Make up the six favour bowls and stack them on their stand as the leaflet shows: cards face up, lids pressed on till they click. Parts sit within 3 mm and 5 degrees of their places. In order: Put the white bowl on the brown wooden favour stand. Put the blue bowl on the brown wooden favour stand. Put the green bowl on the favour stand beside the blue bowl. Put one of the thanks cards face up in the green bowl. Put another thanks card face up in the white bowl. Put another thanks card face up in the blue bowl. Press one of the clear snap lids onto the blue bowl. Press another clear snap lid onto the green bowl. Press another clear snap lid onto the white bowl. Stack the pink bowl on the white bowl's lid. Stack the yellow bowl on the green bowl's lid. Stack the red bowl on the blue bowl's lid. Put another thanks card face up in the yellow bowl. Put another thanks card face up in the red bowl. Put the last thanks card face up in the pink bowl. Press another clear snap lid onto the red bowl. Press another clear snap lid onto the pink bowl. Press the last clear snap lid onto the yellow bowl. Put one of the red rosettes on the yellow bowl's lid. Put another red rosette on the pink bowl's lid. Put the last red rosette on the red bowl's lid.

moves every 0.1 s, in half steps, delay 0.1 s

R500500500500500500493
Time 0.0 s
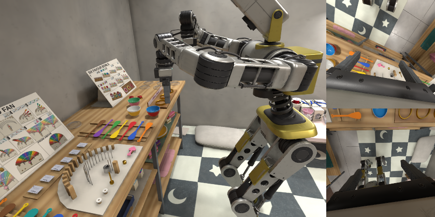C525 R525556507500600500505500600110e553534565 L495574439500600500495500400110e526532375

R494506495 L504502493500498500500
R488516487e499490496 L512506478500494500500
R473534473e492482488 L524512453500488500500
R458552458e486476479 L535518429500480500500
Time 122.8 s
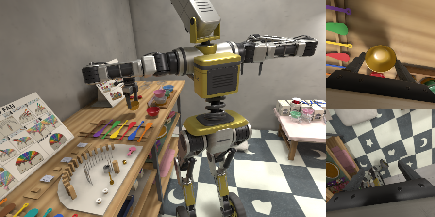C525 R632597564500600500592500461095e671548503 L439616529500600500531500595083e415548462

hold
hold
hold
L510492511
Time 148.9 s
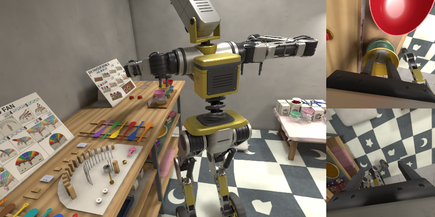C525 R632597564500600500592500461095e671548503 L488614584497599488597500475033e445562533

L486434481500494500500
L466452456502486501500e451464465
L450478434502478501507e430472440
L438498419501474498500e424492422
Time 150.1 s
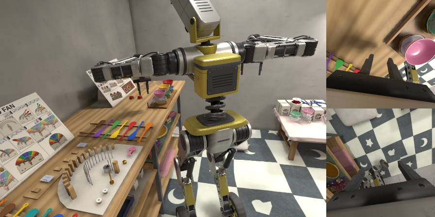C525 R632597564500600500592500461095e671548503 L452608538502600493596500527040e414553481

L434514411500472500500
L434514411502472501500
L434514411502472501500
L434514414502472501500
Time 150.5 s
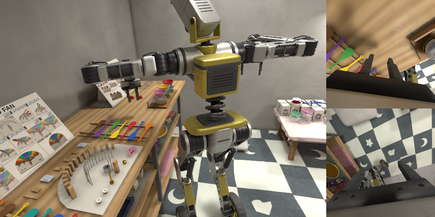C525 R632597564500600500592500461095e671548503 L438611520503600495589500546040e416545454

L433514413502470501500e542466396
L434514411502470501500
L433512413502472501500
L433512413501472503500
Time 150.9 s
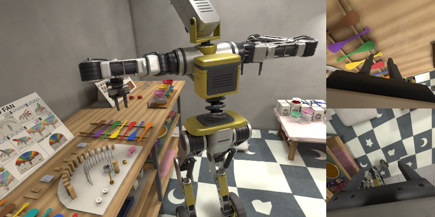C525 R632597564500600500592500461095e671549503 L424614501503600497577500564040e426538434

L433514413501472503500
L434514411501472503500e545484450
L433514413501470503500e540492457
L433514413501470503500e534496467
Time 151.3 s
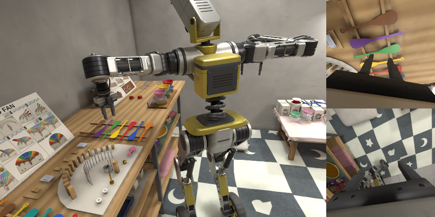C525 R632597564500600500592500461095e671548503 L409617483502600498562500579040e435534423

L433514413501472503500
L433514413502472501500
L434514411501472503500
L434512414501472503500e513510487
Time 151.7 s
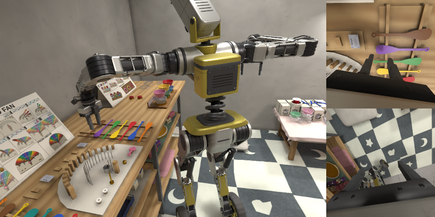C525 R632597564500600500592500461095e671548503 L395620464501600500544500590040e440533419

L438512419499474502500e504516493
L452510438499480502500
L469506460499486502500
L486502481
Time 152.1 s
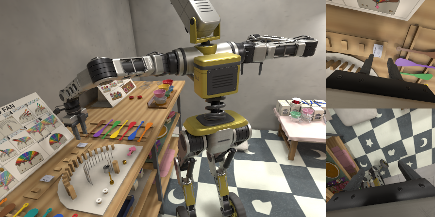C525 R632597564500600500592500461095e671549503 L384622451500600500529500596040e440536418

hold
hold
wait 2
L499510502502498501500
L499524502502496501500
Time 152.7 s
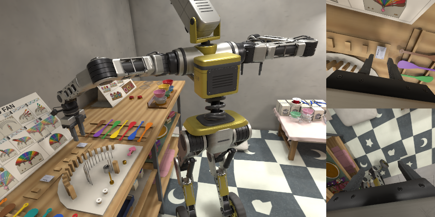C525 R632597564500600500592500461095e671549503 L384622450500600499528501596040e440536418

L499540502
L500548500
L500540500
L500526500
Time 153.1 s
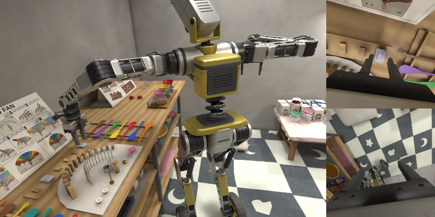C525 R632597564500600500592500461095e671549503 L384630450500600500527500596040e437539420

L500512500
hold
hold
L500500500500500500503
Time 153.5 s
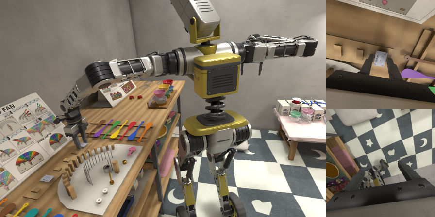C525 R632597564500600500592500461095e671549503 L384633450500600500527500596040e437539420

hold
L498500499500500500485
Le502508497
hold
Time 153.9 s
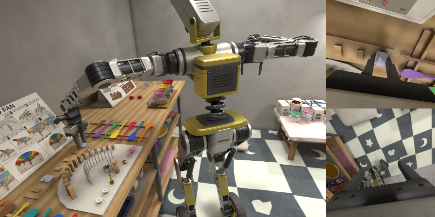C525 R632597564500600500592500461095e671548503 L383633450500600500527500596031e437540420

hold
L502498501500500500496
L502486501
L500472500
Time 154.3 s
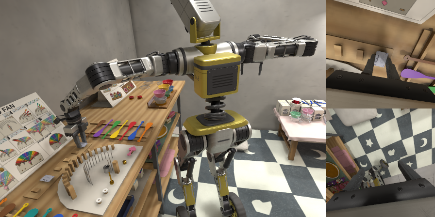C525 R632597564500600500592500461095e671548503 L384632451500600500527500596031e438540419

L501464498
L500466500
L500480500
hold
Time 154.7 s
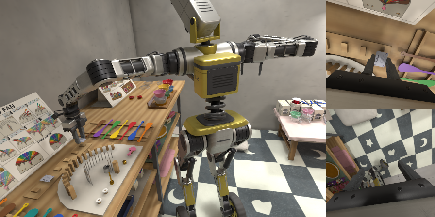C525 R632597564500600500592500461095e671548503 L384625450500600500527500596031e439537418

hold
L508498513500502500500
L520494532500508500500
L538490556500516500500
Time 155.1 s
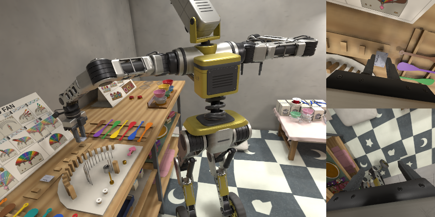C525 R632597564500600500592500461095e671548503 L386625453500600500529500596031e439536418

L551488576500520500500e498492503
L558486586500524500500e492496509
L561484590501526498500e487496513
L562486591501526498500e480498520
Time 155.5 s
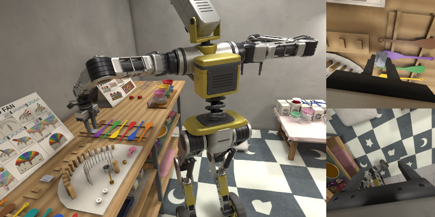C525 R632597564500600500592500461095e671548503 L397622470500600500545500589031e438534420

L561486593500524500500e474502526
L564486592500524500500e469508530
L562484591501526498500
L561484593501526498500
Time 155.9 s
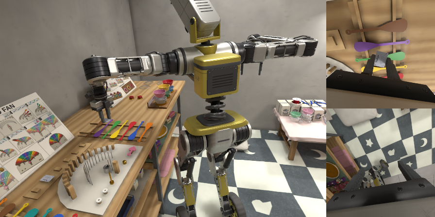C525 R632597564500600500592500461095e671548503 L411618490500600500561500579031e432535426

L562486591500524500500
L562486591500524500500
L562484591501526498500
L561484593501526498500
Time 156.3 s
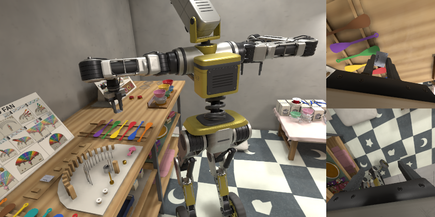C525 R632597564500600500592500461095e671548503 L424615509500600500574500567031e422540440

L560486592500526500500
L561486590500524500500
L562484591500524500500
L562484591500526500500
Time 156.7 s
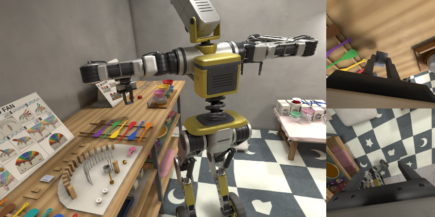C525 R632597564500600500592500461095e671548503 L438612528500600500585500552031e415547461

L562486591500526500500
L561486593500524500500
L561484593500524500500e510516619
L562484591501526498500
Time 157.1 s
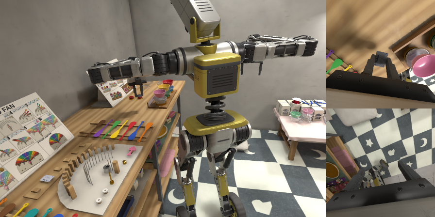C525 R632597564500600500592500461095e671548503 L451609548500600499594500535031e415553486

L561486590501526498500
L562490591500526500500
L561492593502526501500
L562496591502524501500
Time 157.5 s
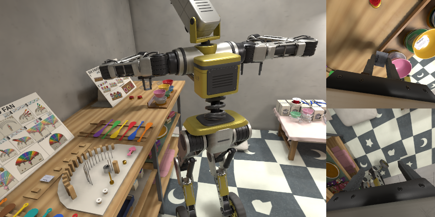C525 R632597564500600500592500461095e671548503 L465606567500600499599500517031e423555509

L562500591501524498500
L561500593501526498500
L561500593502526501500
L561500593502526501500
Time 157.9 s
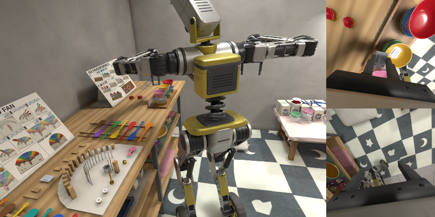C525 R632597564500600500592500461095e671548503 L478606587500600499600500498031e437556528

L561500593503526499500
L560500592503524499500
L557502585502522501500
L543502566502518501500
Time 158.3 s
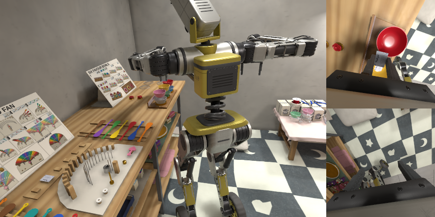C525 R632597564500600500592500461095e671548503 L491606605500600499598500480031e458554542

L526500544503512499500
L509500523503506499500
hold
hold
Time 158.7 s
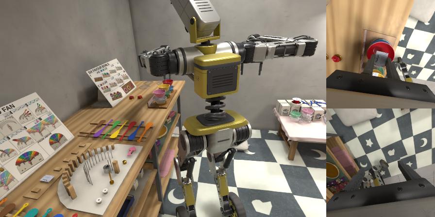C525 R632597564500600500592500461095e671548503 L495606611500600500597500474031e466553545

hold
hold
L500512500
L500526500
L500542500
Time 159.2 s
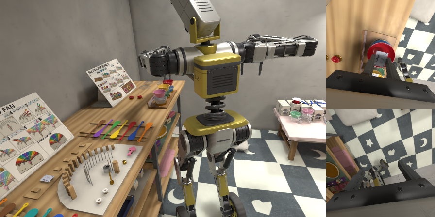C525 R632597564500600500592500461095e671548503 L495609611500600500597500475031e467554545

L500550500
L500544500
L500530500
L500514500
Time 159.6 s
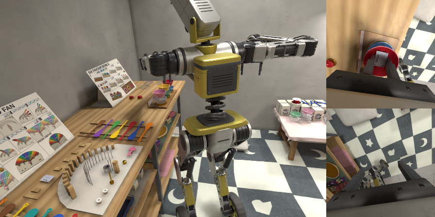C525 R632597564500600500592500461095e671548503 L495617611500600500597500475031e467558545

L500504500500500500514
hold
L500498500500500500494
hold
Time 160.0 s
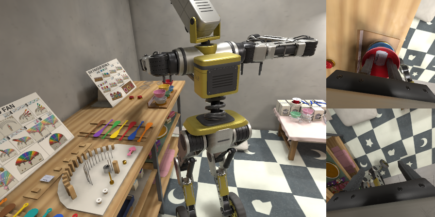C525 R632597564500600500592500461095e671548503 L495618611500600500597500475031e468559545

L500500500
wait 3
L500500500500500500505
hold
hold
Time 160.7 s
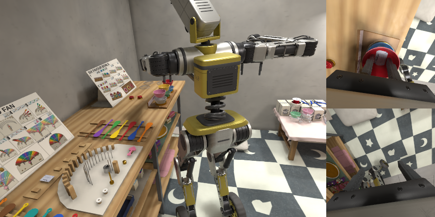C525 R632597564500600500592500461095e671548503 L495618611500600500597500475035e468559545

L500484500500500500497
L498464499
L494442494500498500500
L486434481500494500500
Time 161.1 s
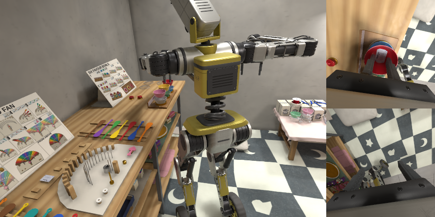C525 R632597564500600500592500461095e671548503 L495611611500600500597500475032e466555544

L468452458500488500500
L448478433500482500509
L437498418500480500500
L433504413498478499500
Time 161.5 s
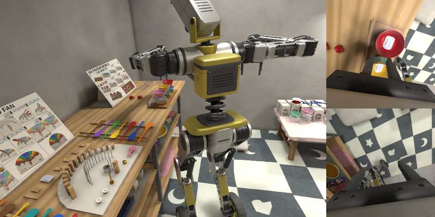C525 R632597564500600500592500461095e671548503 L485604598500600501599500486041e448554536

L431506412498476499500
L432508410498476499500
L432508410498478499500
L432508410497478501500
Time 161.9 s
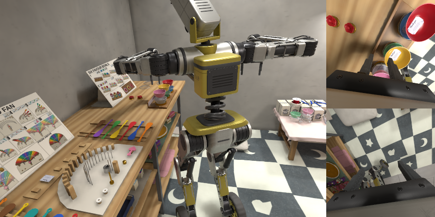C525 R632597564500600500592500461095e671548503 L470606580500600501600500503041e430555520

L431508412497476501500
L431508412498476499500
L432510410498478499500
L432510410500478500500
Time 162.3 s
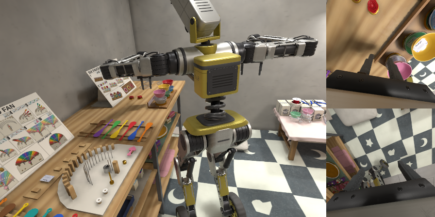C525 R632597564500600500592500461095e671548503 L456607561500600500598500520041e418555499

L433512413499478502500
L433512413497476501500
L433512413498476499500
L431510412500478500500
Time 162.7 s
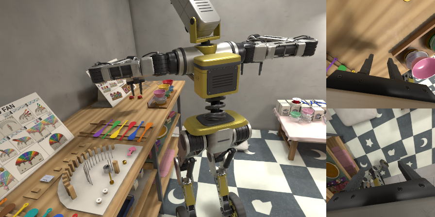C525 R632597564500600500592500461095e671548503 L441610543500600500593500536041e414552476

L432510410500478500500
L434510411498478499500
L433510413498478499500
L433512413499478502500e528474410
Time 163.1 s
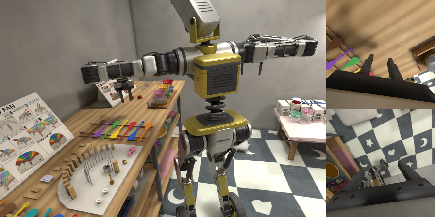C525 R632597564500600500592500461095e671548503 L426612524501600500586499551041e416545454

L431512412499478502500
L433510413500478500500
L433510413500476500500
L433510413500476500500
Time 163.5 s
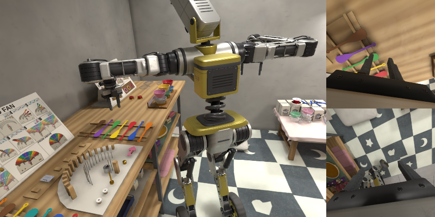C525 R632597564500600500592500461095e671549503 L412614506500600500576500565041e424539437

L431510412500478500500e533488453
L431510412500478500500e532490459
L433510413499478502500e526494467
L433510413499478502500e522496474
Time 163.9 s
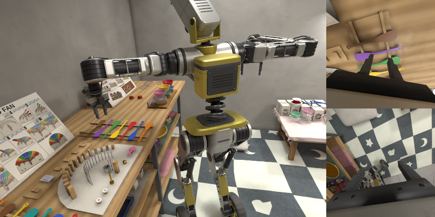C525 R632597564500600500592500461095e671549503 L397616487500600500564500576041e430537428

L432510415500478500500e519496479
L433512413500476500500e510502488
L433510413499476502500e505508492
L433510413499478502500
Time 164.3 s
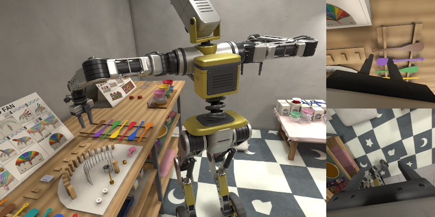C525 R632597564500600500592500461095e671548503 L382618469500600500550500586041e433537425

L433510413500478500500
L433510413500478500500
L433510416499478502500
L437510421499480502500
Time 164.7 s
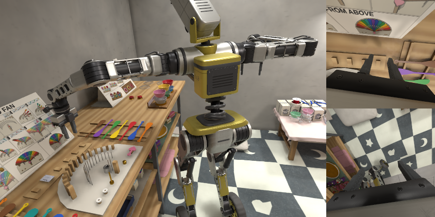C525 R632597564500600500592500461095e671548503 L368621450500600500536499593041e431540427

L453508440499484502500e481526518
L470504459499490502500
L484502480
L494500494500498500500
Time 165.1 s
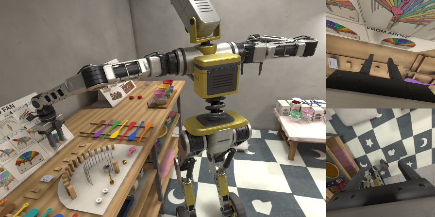C525 R632597564500600500592500461095e671549503 L360622441500600500528500596041e428544430

hold
hold
B499500500
B492500500
B478500500
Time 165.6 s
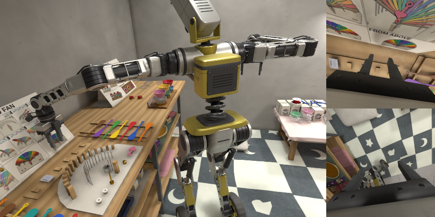C525 R632597564500600500592500461095e671549502 L360622441500600500528500596041e428544429

B463500500
L502500497500500500500 B451500501
B443500501
B440500501
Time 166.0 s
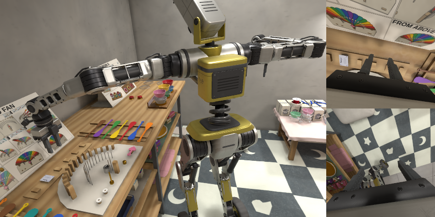C525 R635597548500600500592500461095e675549484 L365622424500600500527500596041e433544410

B443500501
B450500501
B461500501
B475500500
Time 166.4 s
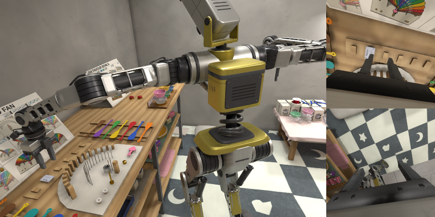C525 R641597525500600500592500461095e680549463 L370622401500600500527500596041e438544389

L499500502
hold
hold
hold
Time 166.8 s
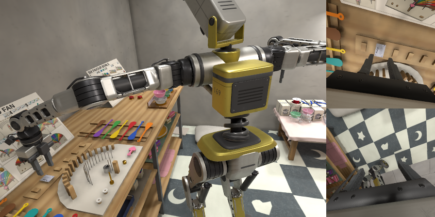C525 R642597521500600500592500461095e681549461 L371622398500600500527500596041e439544387

hold
hold
hold
L500500500 E511500
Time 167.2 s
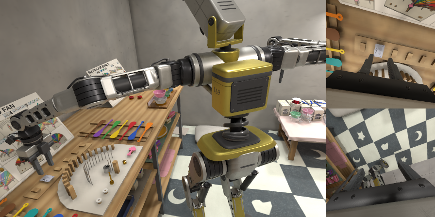C525 R642597521500600500592500461095e681549461 L371622397500600500527500596041e439544387

E536500
E567500
E589500
E592500
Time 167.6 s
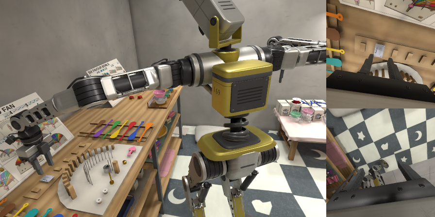C525 R642597521500600500592500461095e681549461 L371622397500600500527500596041e439544387

E572500
hold
hold
hold
